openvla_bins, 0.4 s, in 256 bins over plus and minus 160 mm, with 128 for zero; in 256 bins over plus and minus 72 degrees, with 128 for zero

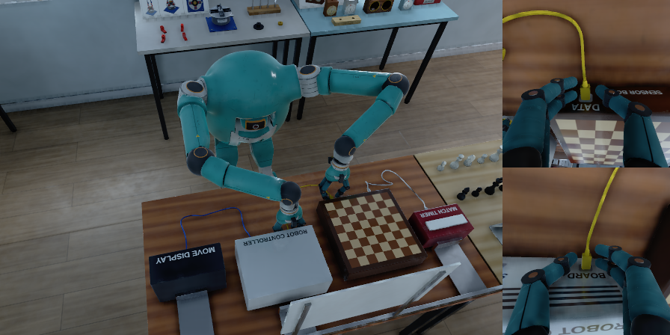R 134 222 1268, 8 61 79, 93 -32 16, 26, tips 0 -22 146, 12 21 147, -12 21 147. L 311 106 1370, -4 76 65, 99 -7 14, 26, tips 0 22 145, 12 -21 147, -12 -21 147. Base. Camera 1178, 2 -62 -78

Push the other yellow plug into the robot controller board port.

102 100 97 118 130 127 51 128 128 128 128 128 128 128 128 128 128 93 99 127 129 126 53 128 128 128 128 128 128 128 128 128 128 128 128
